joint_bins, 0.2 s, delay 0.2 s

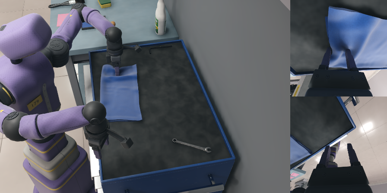R joints 114 11 -95 54 -75 100 -151, 448 -50 102, 0 0 -100, 26 -96 0, 44. L joints 78 116 -69 132 102 -84 -122, 200 335 15, 6 -7 -100, 64 -76 9, 37. Torso joints 340. Camera 856 -388 906, -39 55 -74, 83 56 -1

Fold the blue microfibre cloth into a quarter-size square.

128 128 128 128 128 128 128 166 128 128 128 129 128 127 128 104 128
